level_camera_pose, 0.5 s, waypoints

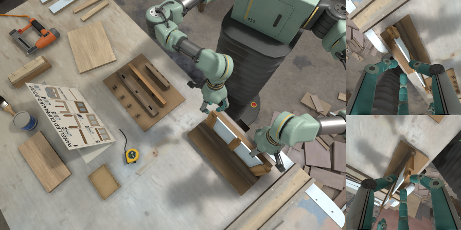R 124 826 327, 4 98 -19, 76 9 64, 33, tips 0 -25 147, 21 12 146, -21 12 146. L 286 810 160, 0 100 -1, -78 0 -63, 30, tips 0 23 146, 20 -11 146, -20 -11 147. Base. Camera 1157, -4 94 34, 100 4 0
R531706332504598481576509564033t500500500i500500500m500500500 L571702290500600499422500437030t500500500i500500500m500500500 B500500500

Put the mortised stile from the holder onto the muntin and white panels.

R500722360497599485576512564038t500498500i503502500m498501500 L572702290500600499422500437030
